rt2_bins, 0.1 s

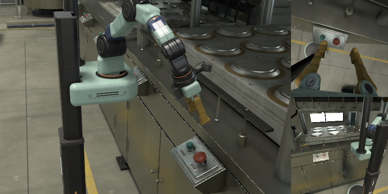R 250 -336 1066, 42 0 -91, 0 -100 0, 66. Camera -204 -1202 1537, 29 87 -40, 95 -30 3

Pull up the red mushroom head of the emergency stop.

0 128 128 120 128 128 128 86
